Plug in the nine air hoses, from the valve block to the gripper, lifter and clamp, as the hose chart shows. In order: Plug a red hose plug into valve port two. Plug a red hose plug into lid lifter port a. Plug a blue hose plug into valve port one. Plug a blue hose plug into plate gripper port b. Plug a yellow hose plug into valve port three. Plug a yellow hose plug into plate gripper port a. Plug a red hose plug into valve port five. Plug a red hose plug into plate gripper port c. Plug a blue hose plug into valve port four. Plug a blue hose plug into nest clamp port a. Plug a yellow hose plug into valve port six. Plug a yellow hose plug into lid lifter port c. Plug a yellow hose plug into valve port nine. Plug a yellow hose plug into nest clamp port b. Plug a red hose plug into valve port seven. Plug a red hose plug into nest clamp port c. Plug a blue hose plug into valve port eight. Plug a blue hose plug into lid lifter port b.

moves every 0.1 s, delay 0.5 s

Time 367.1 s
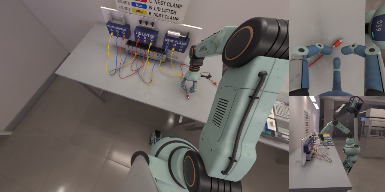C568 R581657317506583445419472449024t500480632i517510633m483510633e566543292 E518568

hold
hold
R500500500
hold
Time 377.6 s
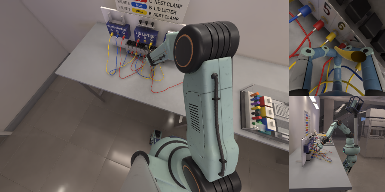C568 R517657389502576565600499499003t500490632i508504630m493506631e535545293 E518568

hold
hold
Rt500501500
hold
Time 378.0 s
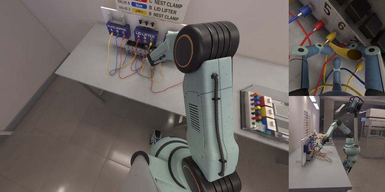C568 R517657389502576565600499499024t500479633i517510632m483510633e535545293 E518568

R500499500
R499497498
R498493496
R498491493m500500499
R497490492
R497490491m501500500
R498494494
hold
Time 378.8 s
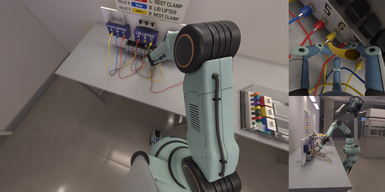C568 R517656388502576565600499499025t500480632i517510633m482510633e535544293 E518568

hold
hold
R497496492
R493490482
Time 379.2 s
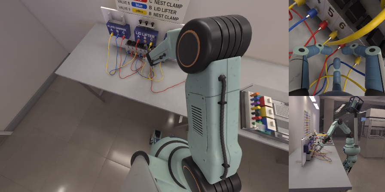C568 R515651385502576565600499499024t500480632i517510633m483510632e535540290 E518568

R490485472500501501500
R490481466501503503500
R493473466502510507500
R498466471503516511500
R503465478504519514500
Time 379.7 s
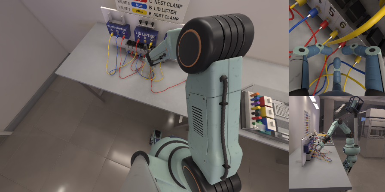C568 R515651383502576565600499499024t500480632i517510633m483510633e535539288 E518568

R506468485504521515500
R510472489504521515500
R513476489504521514500
R518481489503522513500
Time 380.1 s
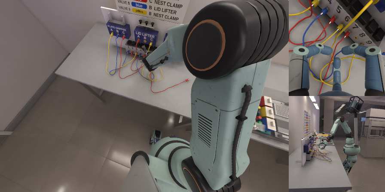C568 R511642370502575567600504492024t500480632i517510633m483510633e534528279 E518568

R523488489502522513500
R527493489502523512500
R529496489502523511500
R530498489502523511500
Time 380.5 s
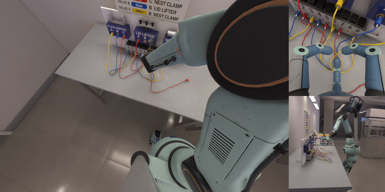C568 R513627363506571570589527464024t500480632i517510633m483510633e537519267 E518568

R531499489502523511500
R531500489502524511500
R531500489503524510500
R530499490504524509500
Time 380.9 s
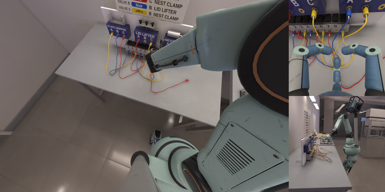C568 R523621358516570569565545439024t500480632i517510633m483510633e541514261 E518568

R530499490504524509500
R530500490504524509500
R529501490504524508500
R527505491504524508500
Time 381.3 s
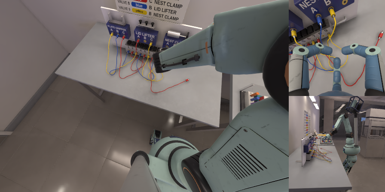C568 R537621352527572564532556424024t500480632i517510633m483510633e544513258 E518568

R525509492504524508500
R522515493504524507500
R519520494504525507500
R516525496503525506500
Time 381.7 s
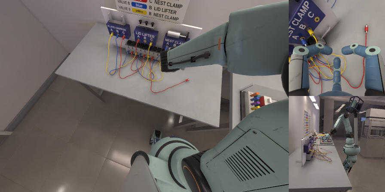C568 R551621348538573557495563423024t500480632i517510633m483510633e547512256 E518568

R515529496502524505500
R514531497502523505500
R513531498503520504500
R512529500502514502500
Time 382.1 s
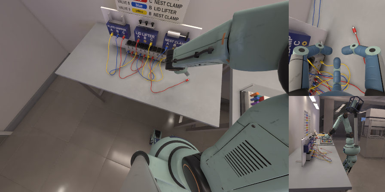C568 R562625344548575546460565436024t500480632i517510633m483510633e548513259 E518568

R512527501501509501500
R509520501501505500500
R506514500501502500500
R503507500
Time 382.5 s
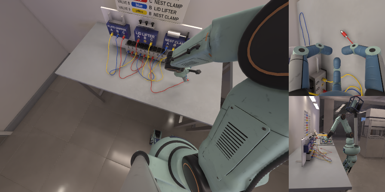C568 R569637341555578530434563458024t500480632i517510633m483510633e547520270 E518568

hold
hold
R505509502499498501500
R511518504499496501500
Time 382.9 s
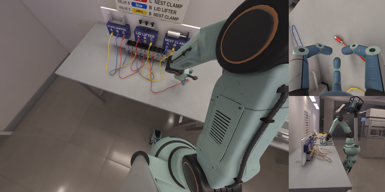C568 R574648341558578523427562471024t500480632i517510633m483510633e548527279 E518568

R515521505500494500500
R514520505500494500500
R510517503
R506512502
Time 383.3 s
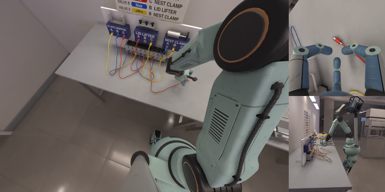C568 R575650341558578523427562471024t500480632i517510633m483510633e548528281 E518568

R503509501
R501505501
hold
R500501500
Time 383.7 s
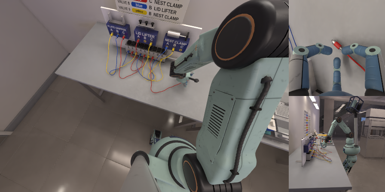C568 R581659343555579526429561465024t500480632i517510633m483510633e551533286 E518568

hold
hold
hold
R500501500
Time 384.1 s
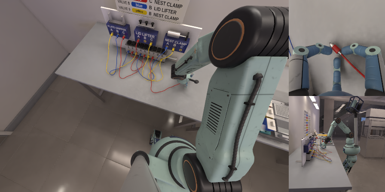C568 R582663344555579527429561465024t500480632i517510633m483510633e552536288 E518568

R501503500501500500500
R501506500
R500507499
R500506500
Rt500505500i495498500m504498500
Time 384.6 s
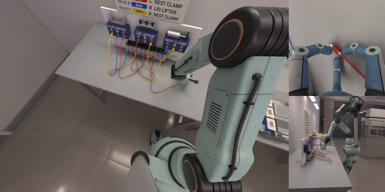C568 R583663344555579527429561465024t500480632i517510633m483510633e552536288 E518568

R501503501
Rm505500500
R501502501i495500500m505500500
R501502500t500498500i495499500m505499500
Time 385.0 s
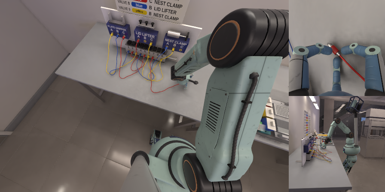C568 R583665344555579527429562466023t500480632i517508632m483508632e552537290 E518568

hold
Ri496499501m504499501
Ri496499501m504499501
Rt500502500i498500499m502500499
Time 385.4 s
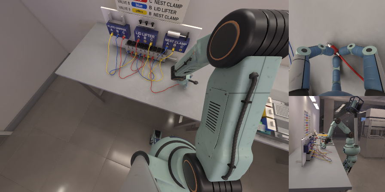C568 R583665344555579527429561466014t500484632i513506632m487506632e552537290 E518568

Rt500505498i495499496m505499496
Ri494499496m505499496
hold
R500502500t500503499
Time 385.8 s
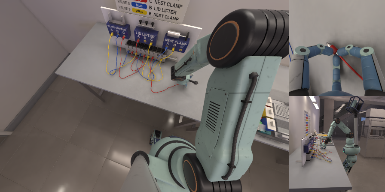C568 R583665344555579527429562466010t500482632i510504633m491504633e552537290 E518568

hold
R500503500
hold
hold
hold
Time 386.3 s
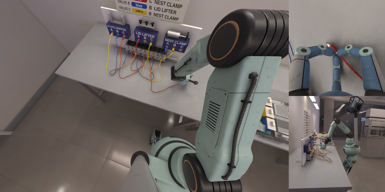C568 R583665344555579527429562466007t500485631i509504633m491504632e552538290 E518568

R500497500i495499497
R500493500
R500489501t500502500i494498496m506498496
R500486501500499500500t500502500m507498496
R498483502500497500500t500503499i493497495m507497495
R495480504501495500500t500503499i492497495m508497495
R491475506502492499500t500504499i491496494m509496494
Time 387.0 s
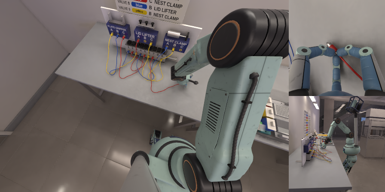C568 R583664344555579527429562466006t500486630i509504633m491504632e552537289 E518568

R487470508502488498500t500504498i490496493m510496493
R481468510503483498500t500503499i489496493m511496493
R476468511504479498500t500503499i488496492m512496492
R472468510504478497500i487496491
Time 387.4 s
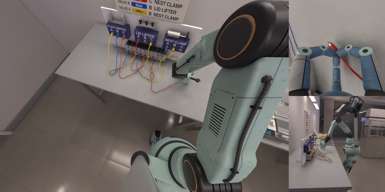C568 R582658345554579529430562463005t500488630i509504633m491504633e552533286 E518568

R470469508504477497500t500504498i486495491m514495491
R470471505504477497500t500505498i485495490m514495490
R471473504503478497500t500505497i485495489m515495489
R477478512502481497500t500506497
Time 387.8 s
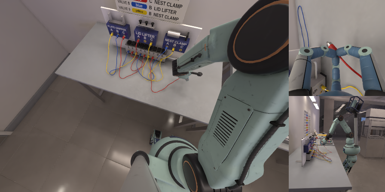C568 R575645349549576544441565452002t500491629i509502633m491502632e551525277 E518568

R487485522502485497500i485494488
R497494526501491499500
R504500524501496500500m516494488
R506502519
